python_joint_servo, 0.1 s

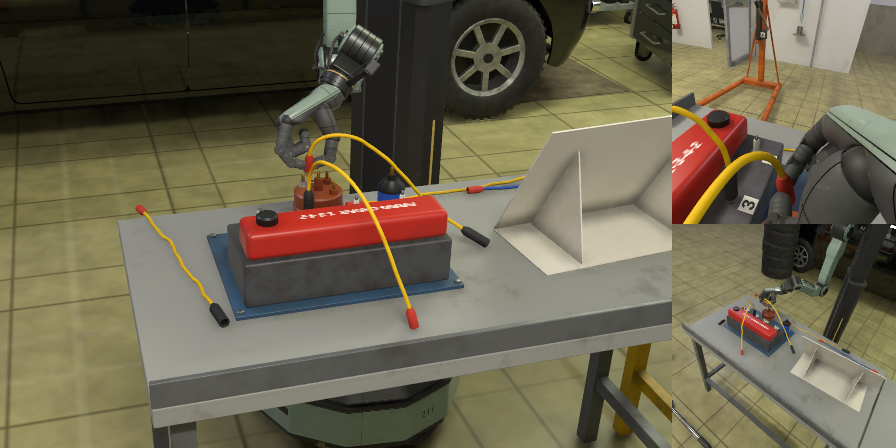R joints -56 1 119 -35 -85 82, 457 358 163, 26 42 -87, 90 -43 6, 2, tips 25 40 128, 25 68 130, 8 54 76, -13 52 67. Torso joints 680. Base. Camera 1418 1545 843, -58 -67 -46, -76 65 2
arm.servo_j([-0.978, 0.017, 2.078, -0.616, -1.481, 1.438])
arm.gripper.move(0.002)
arm.move_thumb(0.025, 0.040, 0.128)
arm.move_index(0.025, 0.068, 0.130)
arm.move_middle(0.008, 0.054, 0.076)
arm.move_ring(-0.013, 0.052, 0.067)
torso.move(0.680)
base.move(0.000, 0.000, 0.000)

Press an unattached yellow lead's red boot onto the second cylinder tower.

arm.servo_j([-0.941, -0.017, 2.099, -0.532, -1.408, 1.471])
arm.gripper.move(0.000)
arm.move_thumb(0.026, 0.053, 0.123)
arm.move_index(0.027, 0.055, 0.122)
arm.move_middle(0.008, 0.055, 0.076)
arm.move_ring(-0.013, 0.051, 0.068)
base.move(0.000, 0.000, -0.001)
